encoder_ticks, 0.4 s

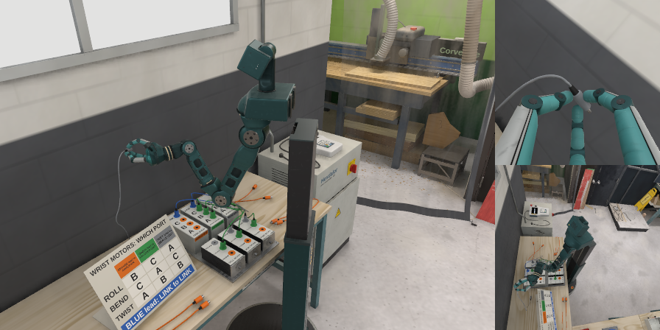R joints -1 19 135 40 -75 66, 600 72 550, 100 -1 1, -1 -99 16, 17, tips 0 -17 151, 16 9 151, -13 8 151. Torso joints 836. Base. Camera -238 1325 1252, 22 -85 -48, -97 -24 -2
2039,2260,3589,2500,1194,2799,17,0,-17,151,16,9,151,-13,8,151,836,0,0,2048

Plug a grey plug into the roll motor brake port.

2034,2261,3598,2494,1240,2761,2,1,-12,148,6,-2,145,-9,11,150,836,0,0,2048
